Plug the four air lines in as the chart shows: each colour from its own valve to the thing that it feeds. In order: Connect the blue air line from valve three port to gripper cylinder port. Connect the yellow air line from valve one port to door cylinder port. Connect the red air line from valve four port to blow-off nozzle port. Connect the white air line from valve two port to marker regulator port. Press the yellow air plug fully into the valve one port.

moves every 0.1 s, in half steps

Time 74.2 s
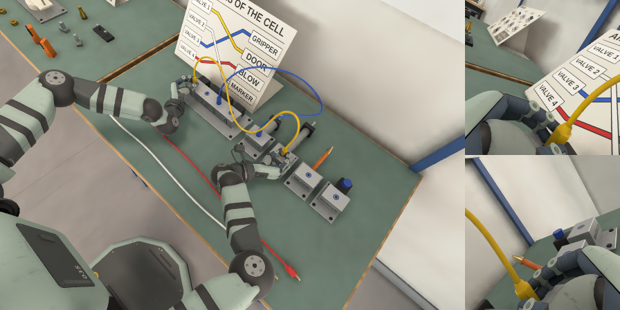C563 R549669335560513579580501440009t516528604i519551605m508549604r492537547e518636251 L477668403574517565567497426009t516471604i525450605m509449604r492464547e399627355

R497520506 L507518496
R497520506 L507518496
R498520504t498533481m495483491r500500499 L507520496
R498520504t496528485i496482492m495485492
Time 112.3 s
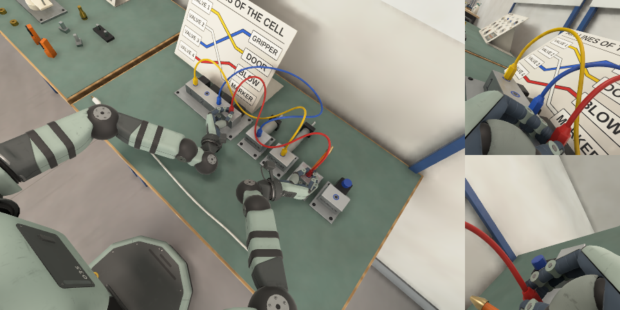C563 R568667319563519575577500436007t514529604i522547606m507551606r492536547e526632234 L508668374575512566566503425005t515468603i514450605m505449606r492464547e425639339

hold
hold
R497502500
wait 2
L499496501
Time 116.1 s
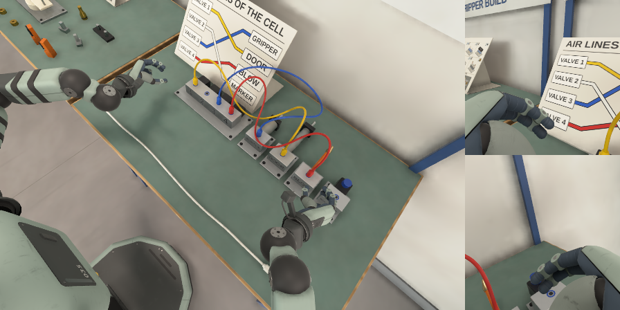C563 R560644297513551585599499486030t513518604i520561605m505561605r492534555e529618193 L452647394575556535526523406030t513482605i520439605m506439606r492466555e355631353

R493474463484474501500 L414476534502518523500
R487488454485476495500 L417488517509522521500
R483500447485478490500 L422496502515526519500
R480506444485478487500 L424500495518528519500
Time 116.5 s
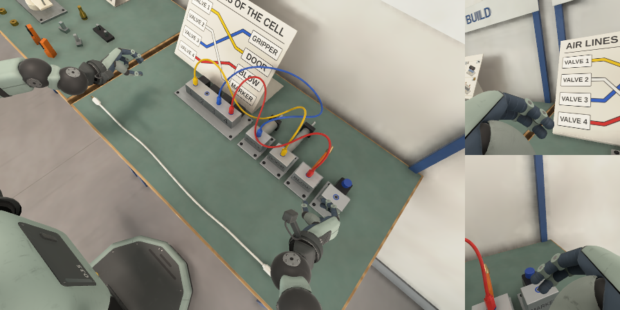C563 R557643287501561580600494504030t513518604i520561605m505561605r492534555e525617181 L434646396571565527506533406030t513482605i520439605m506439606r492466555e335623343

R479508443485476487500 L425502494519528518500
R479510443482476487500 L427502495519528518500
R480510444483478485500 L427500492519530518500
R480510444485478487500 L425500494519530518500e459458442
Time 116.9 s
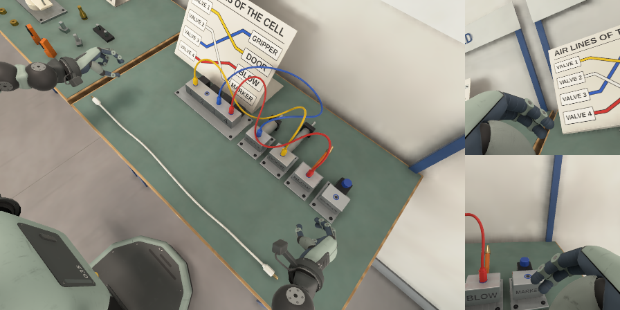C563 R553646275495570571596485522030t513518604i520561605m505561605r492534555e518619168 L418646395567571523480546413030t513482605i520439605m506439606r492466555e321616330

R478510444485478487500 L425502494518528519500
R479510443483478485500 L427502492519528520500
R479510443482478487500 L428504491519528518500
R478516444483478488500 L429510492519528518500
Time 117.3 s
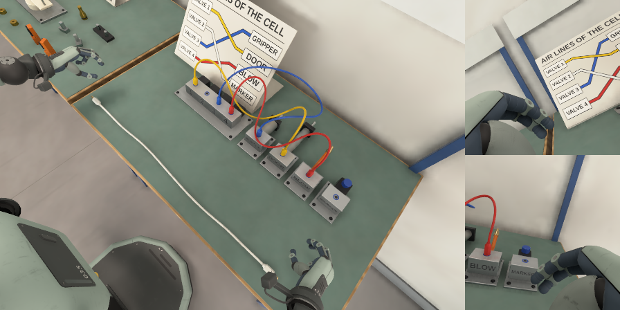C563 R548648262492579561589479540030t513518604i520561605m505561605r492534555e509621158 L403647393560577520457553427030t513482605i520439605m506439606r492466555e315608318

R476524448485478487500e459502462 L432520490518530519500
R477538453485478487500 L438536487518530519500
R477552453483478485500 L442548486518528519500
R476558454482476487500 L445554483519528518500
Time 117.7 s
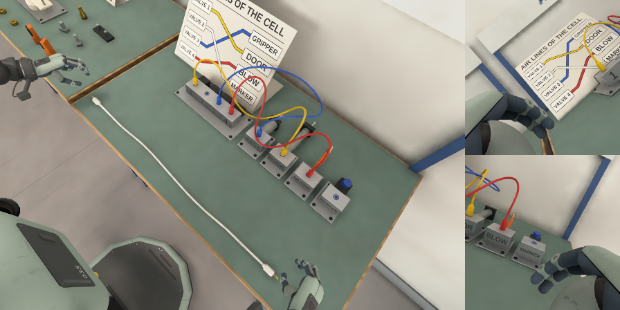C563 R543658252491586550579476556030t513518604i520561605m505561605r492534555e500622151 L389656391553583519435554446030t513482605i520439605m506439606r492466555e313605314

R476556457483478488500 L448554483519528518500
R480546464488482490500 L457544486515522516500
R487534474492488491500 L469532491511516512500
R492518486496494496500 L485516492
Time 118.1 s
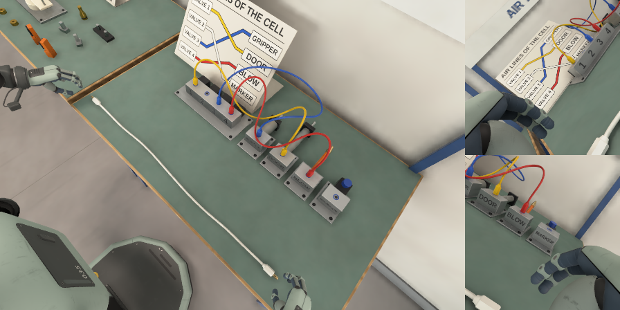C563 R539667245492591541570475567030t513518604i520561605m505561605r492534555e494623147 L381665388548585521423552463030t513482605i520439605m506439606r492466555e313605314

hold
L499500499
L500500500
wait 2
R501500499
L500500500
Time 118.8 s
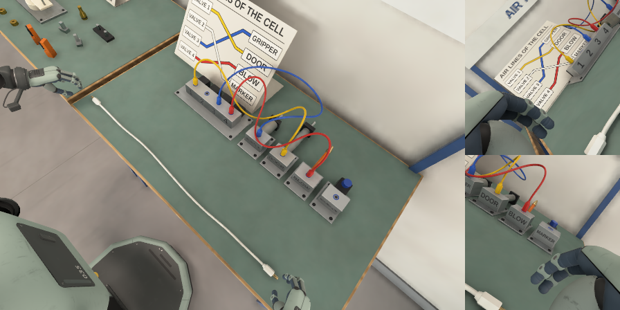C563 R539667245492591541570475567030t513518604i520561605m505561605r492534555e493623147 L381665388547586521423552463030t513482605i520439605m506439606r492466555e313605314

hold
hold
hold
R499502501493500498500 L504502499497496506500
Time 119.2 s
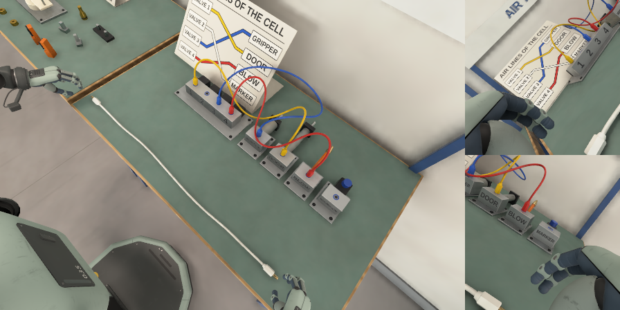C563 R539667244492591541570476567030t513518604i520561605m505561605r492534555e494623147 L381665388547586521423551462030t513482605i520439605m506439606r492466555e313605314

R497506508487500495500 L511504500495492513500
R495510515482500495500 L517508500492488518500
R494514520476500495500 L518514502489484524500
R492514521473500492500 L521514502489480527500
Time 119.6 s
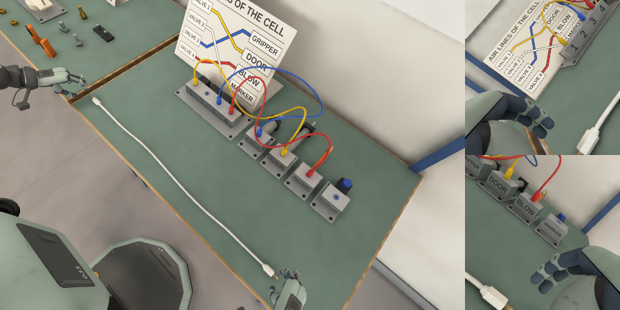C563 R538670248496596526569484571030t513518604i520561605m505561605r492534555e500622151 L384668389532593519421537451030t513482605i520439605m506439606r492466555e315603316

R491514522473502492500 L523514501489480527500
R491514520473502492500 L520514501489482527500
R491514520473500492500 L520514501489482527500
R492514521473500492500 L523514501488480525500
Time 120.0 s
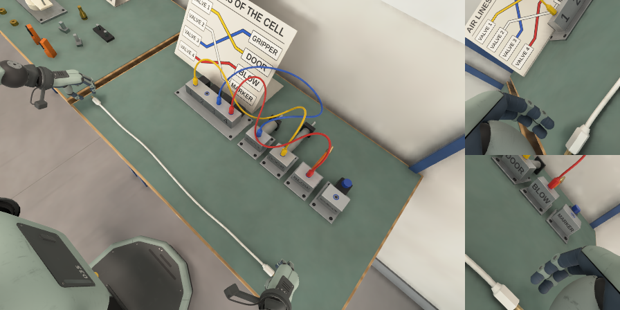C563 R537673252502600507569494572030t513518604i520561605m505561605r492534555e512620162 L388672389510599514424517438030t513482605i520439605m506439606r492466555e318602321

R492514521473502492500 L521514502488480525500
R494516517479502492500 L518516502489482524500
R494518511485500495500 L514518500492486521500
R494522503492500497500 L507522499497492514500e519538532
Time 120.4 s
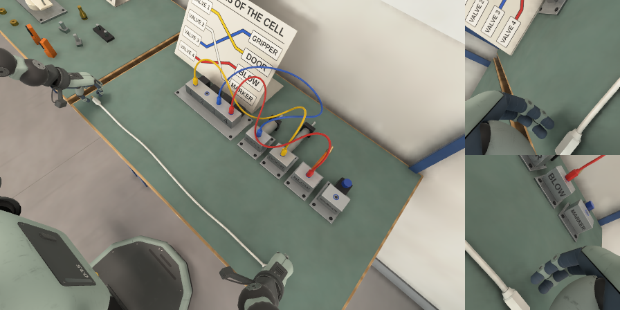C563 R536677255506600493569501572030t513518604i520561605m505561605r492534555e522619175 L392676390493600507430500428030t513482605i520439605m506439606r492466555e323609330

R497524497 L503526497498496507500e507534516
R499522496 L502524496
R500516497 L500518497
L499510499
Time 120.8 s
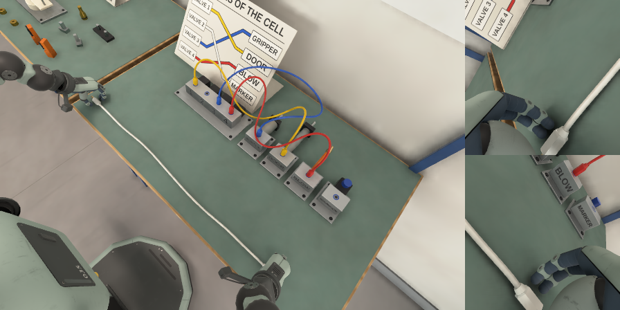C563 R536682254507599492569501572030t513518604i520561605m505561605r492534555e522620176 L392680390492599506431499427030t513482605i520440605m506439606r492466555e324613333

hold
hold
R499502499
R499504499
R499504499
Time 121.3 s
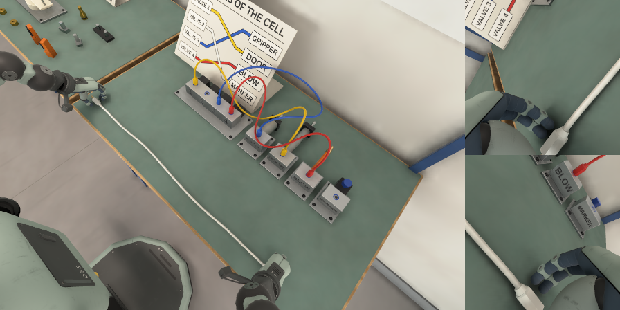C563 R536682255507599493569500572030t513518604i520560605m505561605r492534555e522620176 L392680390492599506431499427030t513482605i520440605m506439606r492466555e324613333

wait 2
Rt500503500i500497500m500497500 Lt500496500i500503500m500504499
Rt500505500i500496500m500495500 Lt500495500i500504500m500506499
Ri500496500m500495500 Lt500495500i500504500
Rt500504500i500495500m500495500 Lt500495500i500505500m500505500
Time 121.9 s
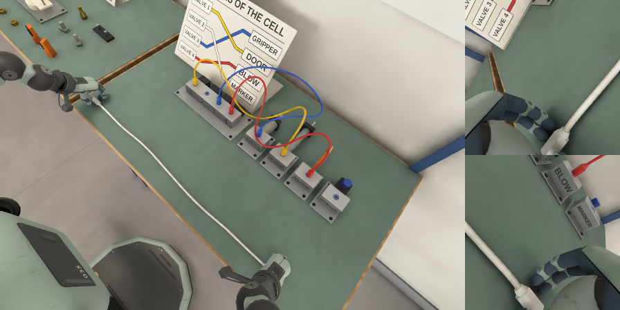C563 R536682255507599493569500572023t513522604i520559605m505556605r492534555e522621176 L392680390492599507431499427022t513478605i520441605m506444605r492466555e324613333

Rt500504500i500495500m500495500 Lt500496500i500505500m500504501
Rt500504500i500494500m500495500 Lt500496500i500506500m500504501
Rt500504500i500493500m500495500 Li500507500m500505500
Rt500499500i500492499m500500499 Lt500500499i500508499m500500499
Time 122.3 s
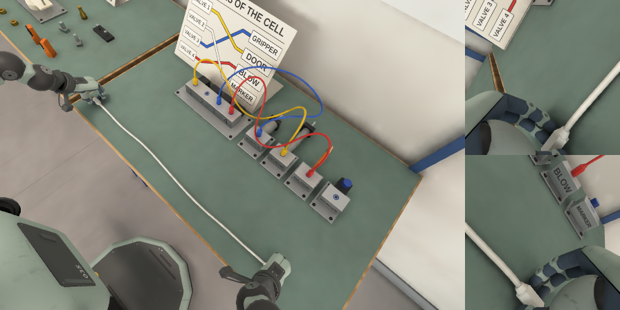C563 R536681255507599493569500572017t513525605i520557606m505552606r492534555e522620176 L392680390492599507431499427016t513475605i520444606m506448606r492466555e324613333

Ri500491499 Li499509499
Ri499490499 Li499508499
Lt500498500i499503499m500502500
Ri499490499m500501501 Lt500493499i499504498m499504499r500500499
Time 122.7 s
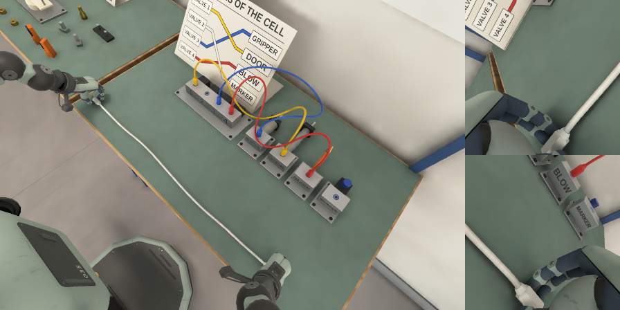C563 R536681255507599493569500572016t513523605i521552607m505552605r492534555e522620176 L392680390492599507431499427015t513476604i520449606m506448605r492466555e324613333

Rt500502499i499492498 Lt501490498i499505498m499505499r500500497
Rt500507498i499492497m500498499r500500499
Rt501511497i498492496m500496498r500500497 Lr500500498
Rt501510498 Li499506498r500500498
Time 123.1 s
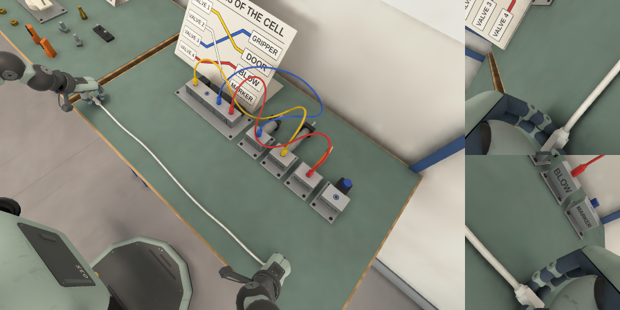C563 R536682255507599493569500572013t512525604i521549606m505552605r492534554e522621176 L392680390492599507431499427013t513474604i520448606m505449605r492466552e324613333

Rr500500498 Lm500504498r500500498
Rt501508498i499493498r500500498 Lt500492498r500500498
Rr500500498
Rr500500498 Lr500500498
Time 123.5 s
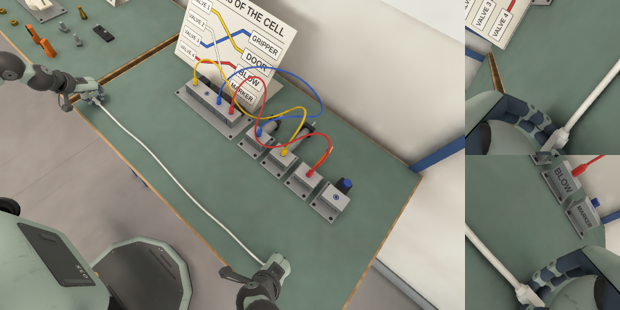C563 R536682255507599493569500572012t512526604i520549606m505552604r492534551e522620176 L392680390492599506431499427013t513474604i520449605m505449605r492466550e324613333

hold
Rt502513496i498491497m499495498r500501498 Lt501486496i499507498m500506498r500499499
Rt502520493i497487496m499492497 Lt502480492i498511496m500509496
R496498498r500501498 L499494496t502479492r500499499
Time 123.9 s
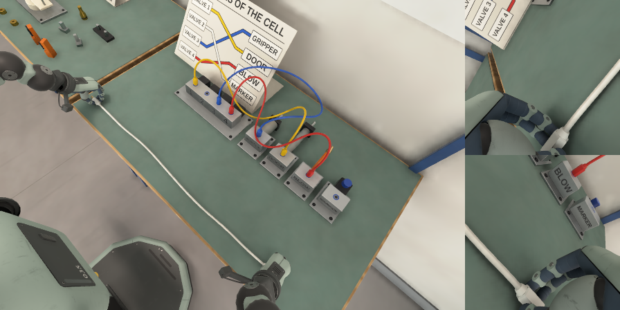C563 R536681255507599493569500572011t512526604i520549606m505551604r492535549e522620176 L392680390492599506431499427011t513473604i520449605m506449605r492465548e324613333

R494486500t502520493i497487495m500492497 L503482494i498511496m499510496
R491470503r500501499 L507468493r499499499
R490456504t503521492 L507454490e500512503
R493460504 L506460492
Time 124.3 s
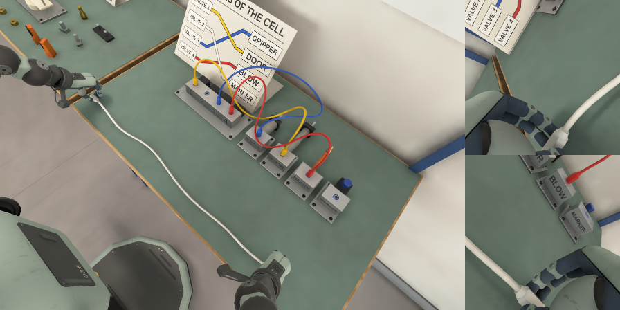C563 R535675256507599492569501572010t511526604i519548606m505551604r492536547e523619178 L393673389492599507431499427011t512473604i520450605m505450605r491464547e324614332

R496480501 L503478494
hold
hold
R499498499
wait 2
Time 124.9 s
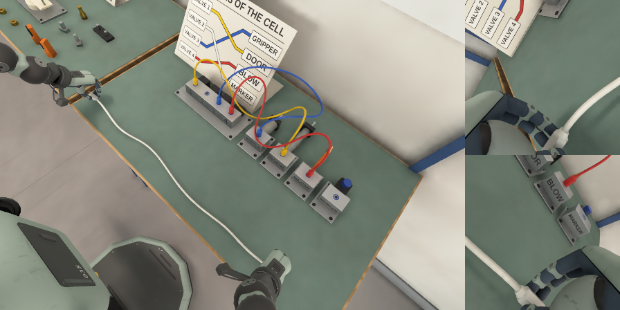C563 R534673256507599492569501572010t511526604i519548606m505551604r492536547e524618179 L393672388492599506431499427011t512473604i520450605m505450605r491464547e324615333

hold
R510488507506504503500 L510490507497496494500
R519474518511510506500 L522480515496490487500
R530460526518516508500t505521492i498489496 L533470524493484481500
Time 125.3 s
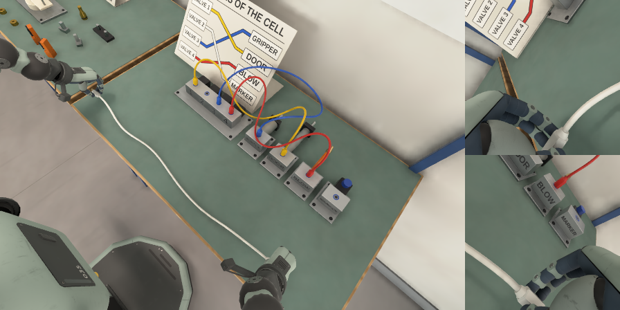C563 R537670259504600497573499569010t511526604i519548606m505551604r492536547e524617179 L397669390498600504435501424011t512473604i520450605m505450605r491464547e325616334

R539452532524520511500 L542462529492478477500
R543446537528524512500 L547458532489476474500
R543444537528524512500 L549456534489476474500
R541444535527524511500 L546458534492476474500
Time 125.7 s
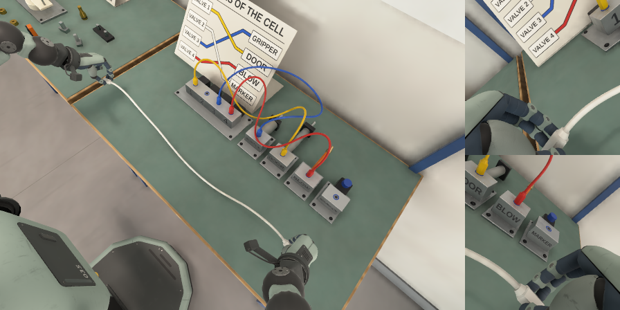C563 R546658268496598517584494554010t513526604i519549606m505551604r492536547e524615181 L407660398516599497450506414011t512473604i520450605m505450605r491464547e331620340

R543444534527522511500 L546458534492476474500
R541444535527522511500e503496509 L546458531491478473500e535500525
R541446535527524511500e506484521 L546458531491478473500
R541446535525524512500e509484530 L546456531491476473500
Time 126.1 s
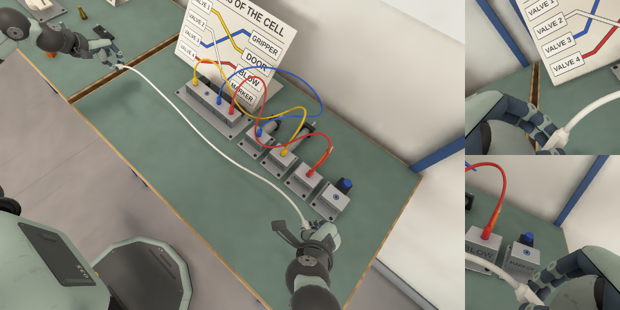C563 R555647276492593537592493538010t513526604i519549606m505550604r492536547e526612185 L418651405536593495467508406011t512473604i520450605m505450605r491464547e339621346

R543444537527524511500 L546460531489476474500
R540450537528522512500 L546460534492476474500
R540452534528522512500 L547460532492476474500
R536464526527524511500t502521492 L547458530491476473500e542488518
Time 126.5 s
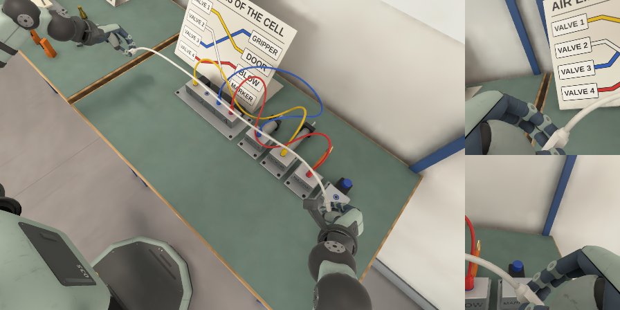C563 R564636285492583555598496520010t513526604i519549606m505550604r492536547e527610190 L429643413555584496485505401011t512473604i520450605m505450605r491464547e347621350

R532478522527524511500 L546458528491478473500
R529488516527524511500 L546460525491478473500
R528494515527524511500 L550466518491476473500
R528496515527522511500 L558476497492476474500
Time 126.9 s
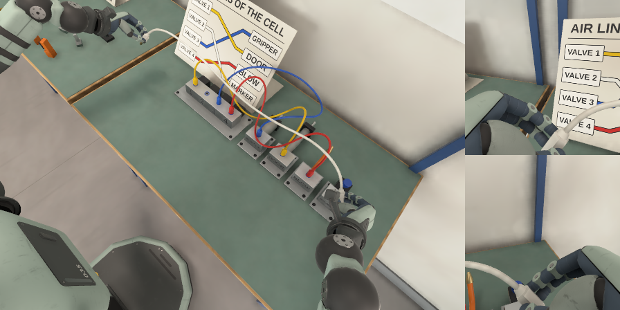C563 R571633290497570571600503502010t512526604i519549606m505551604r492536547e528611192 L440635418570571501503499400011t512473604i520450605m505450605r491464547e355619354

R528496515528522512500t502515495i499491497m499495498r500501499 L563484476492476474500
R526496513528524512500 L565490464491476473500
R525496515527524511500 L566492459489476474500t501479492
R526496516527524511500 L569494460489478474500
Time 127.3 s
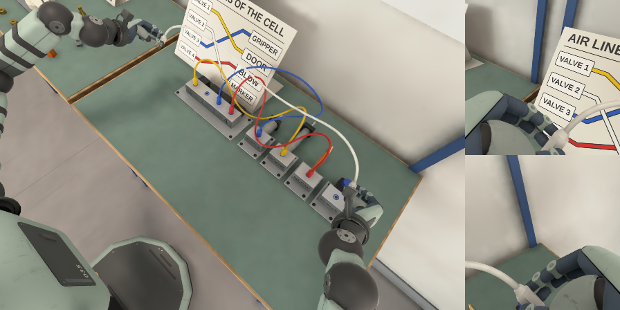C563 R578632294505555584598513486011t512526604i520549606m504551604r492537546e529612194 L455632411582557510519489402011t512473604i520450605m505450605r491464547e361621356

R526500516527524511500 L569496460491478473500e552520509
R521508511525524506500 L565506455496476476500
R514520503521524499500 L561518448502474479500
R507536493519524491500 L557532438512474483500
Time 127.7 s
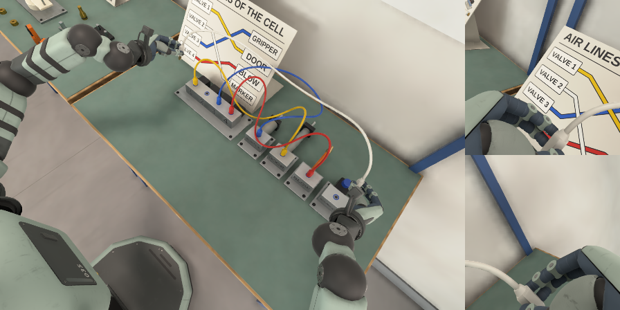C563 R583635297519540590594519472011t512526604i520549606m504551604r492537546e529616196 L470635402587542525534484407011t511473604i520450605m505450605r491464547e372625357

R502552487516526482500 L553546434519474485500
R496562484513528479500t501516494 L547552436520474486500
R495562489515530481500 L540554446520472486500e564550489
R495560494513530482500t501515495i499492497 L524554464519470488500e557536487
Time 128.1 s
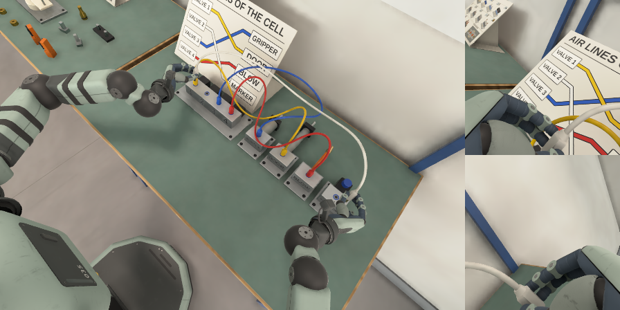C563 R583648294542526587588510454011t512526604i520548606m504551604r492537546e529623195 L480646391583529547551493414011t511473604i520450605m505450605r491464547e385634356

R493556498512530486500t502515495 L509554480516468491500e550518492
R493544498510526488500e506522541 L500542492514474492500e540502493
R493530498509518492500 L496530496510482493500e533500494
R496516498504510496500 L496512498504490496500e518500496
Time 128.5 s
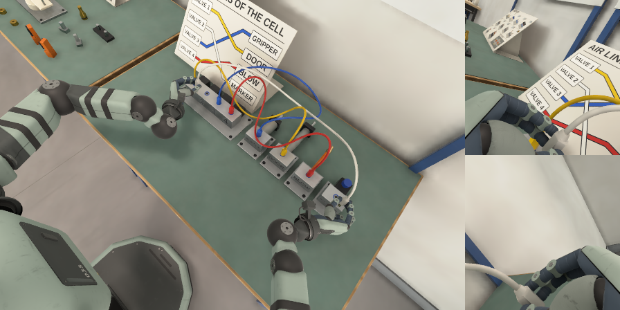C563 R583657294557518580580507441011t512526604i521548606m504551604r492537546e530627201 L480654390575520563565497424010t511473604i520450605m505450605r491464547e393637355

Lt504479492e507500499
hold
hold
hold
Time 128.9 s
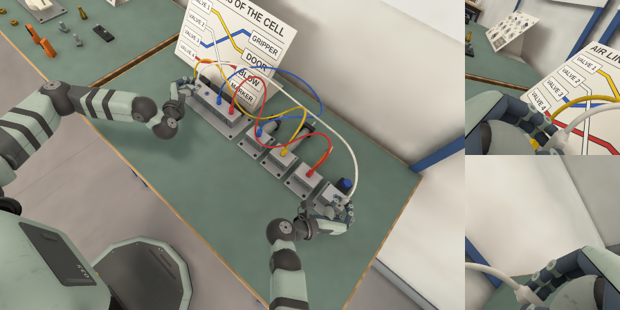C563 R583657294558517579580507440011t512526604i521548606m504551604r492537546e530627203 L480654390575520563565496424011t511473604i520450605m505450605r491464547e394637354

hold
hold
R496496498 L496498498
hold
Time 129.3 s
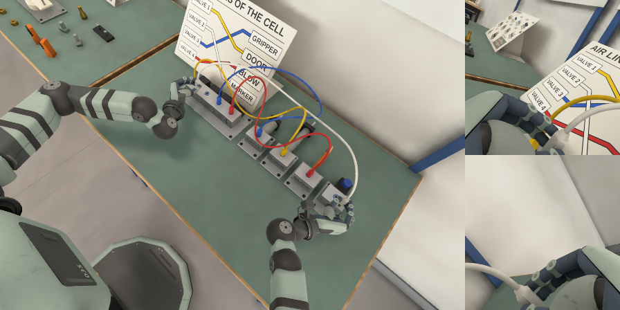C563 R583656294558517580580507440011t512526604i521548606m504551604r492537546e530627203 L480654390575520563565496424011t511473604i520450605m505450605r491464547e394637354

hold
R497498500
hold
hold
hold
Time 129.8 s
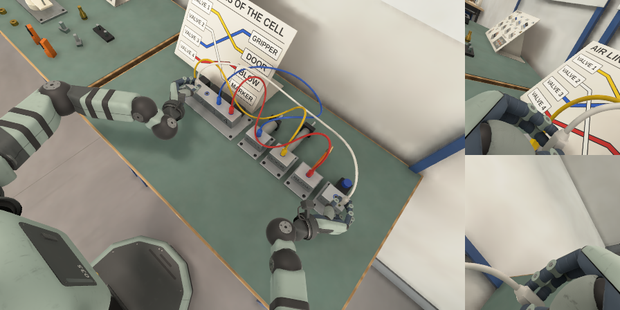C563 R583656294558517580580507440011t512526604i521548606m504551604r492537546e530627203 L480654390575520563565496424011t511473604i520450605m505450605r491464547e394637354

hold
hold
hold
Rt503516495
